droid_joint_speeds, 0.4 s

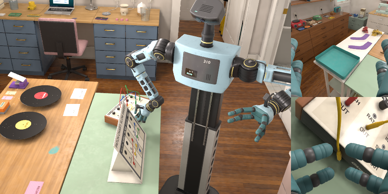R joints -31 59 -62 105 164 84 39, 26 -423 68, 4 -67 -74, -69 -56 46, 13, tips 19 -15 108, 19 14 108, -19 15 108, -19 -15 108. L joints 74 99 -67 119 -60 15 -114, 544 329 631, 88 -45 -15, -45 -89 0, 112, tips 19 66 131, 19 -66 131, -19 -66 131, -19 66 131. Torso joints 933. Base. Camera 1577 447 1374, -75 -39 -54, -47 88 2

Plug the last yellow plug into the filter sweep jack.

[0.01, -0.03, 0.01, -0.08, 0.00, -0.05, -0.01, 0.87, 0.000, 0.001, 0.002, 0.000, 0.002, 0.001, 0.000, 0.002, 0.001, 0.000, -0.002, 0.001, 0.00, 0.00, 0.00, 0.00, 0.00, 0.00, 0.00, 0.00, 0.000, 0.000, 0.000, 0.000, 0.000, 0.000, 0.000, 0.000, 0.000, 0.000, 0.000, 0.000, 0.000, 0.000, 0.000, 0.000]
